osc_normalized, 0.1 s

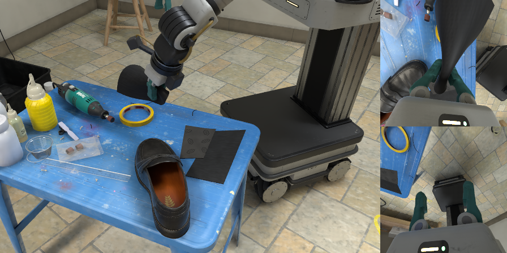R 505 -18 728, 0 0 -100, 0 -100 0, 72. L 609 220 621, 17 -36 -92, -91 -42 0, 1. Camera 800 888 1051, -31 -73 -61, -93 38 1

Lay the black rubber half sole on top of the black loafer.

[0.000, 0.000, 0.000, 0.000, 0.000, 0.000, -1.00, 0.003, 0.027, 0.014, 0.003, -0.012, -0.007, 1.00]
